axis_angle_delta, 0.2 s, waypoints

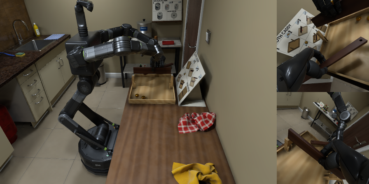R 482 45 192, -4 6 -100, -13 99 6, 4, tips 16 35 124, 23 54 125, 5 54 125, -12 51 121, -27 50 108. L 529 246 112, 0 -1 -100, -65 76 -1, 18, tips 15 -33 123, 23 -66 125, 6 -66 125, -10 -43 56, -22 -42 51. Base. Camera 540 -1289 833, -11 84 -54, 99 11 -4

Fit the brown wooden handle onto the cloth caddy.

right position: 0.2 1.3 -0.5; rotation: 0.56 -0.81 -0.14 0.2; gripper: 0.0; thumb: 0.1 2.8 -1.2; index: -0.4 -1.9 -1.0; middle: 0.0 -0.3 -0.1; ring: 0.1 -0.5 -0.2; little: 0.0 -0.1 -0.1
left position: 0.0 0.0 0.0; gripper: 0.4; thumb: 0.2 -2.5 -1.0; index: -0.1 1.4 -0.4; middle: -0.1 1.3 -0.5; ring: 0.0 0.0 0.0; little: 0.0 0.0 0.0
